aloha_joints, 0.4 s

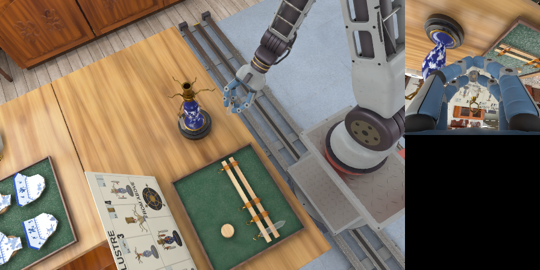R joints 79 26 140 77 42 97, 464 -323 168, 64 9 -76, -31 94 -16, 0, tips 18 -5 147, 18 8 147, -18 15 147, -18 -14 147. Torso joints 494. Base. Camera 755 135 1037, -15 -42 -89, -87 48 -8
[1.384, 0.462, 2.444, 1.350, 0.729, 1.687, 0.00, 0.018, -0.005, 0.147, 0.018, 0.008, 0.147, -0.018, 0.015, 0.147, -0.018, -0.014, 0.147, 0.494, 0.000, 0.000, 0.000]

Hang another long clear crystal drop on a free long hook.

[1.351, 0.411, 2.440, 1.520, 0.603, 2.074, 0.00, 0.018, -0.002, 0.145, 0.018, 0.002, 0.145, -0.018, 0.008, 0.145, -0.018, -0.007, 0.144, 0.494, 0.000, 0.000, 0.000]
